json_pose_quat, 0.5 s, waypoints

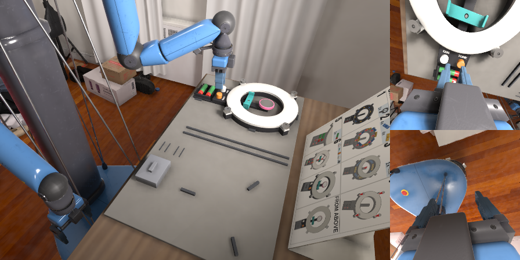R 136 -214 554, 0 0 -100, 0 -100 0, 94. L 360 386 843, 4 3 -100, 19 -98 -2, 24. Base. Camera 658 -408 1393, -32 65 -69, 88 47 3
{"right": {"position": [0.136, -0.214, 0.554], "rotation": [0.000, 1.000, 0.000, 0.000], "gripper": 0.094}, "left": {"position": [0.360, 0.386, 0.843], "rotation": [0.011, -0.995, -0.096, -0.020], "gripper": 0.024}, "base": [0.000, 0.000, 0.000]}

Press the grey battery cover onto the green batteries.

{"right": {"position": [0.136, -0.214, 0.553]}, "left": {"position": [0.354, 0.237, 0.844], "rotation": [0.007, -0.981, 0.193, -0.020]}}
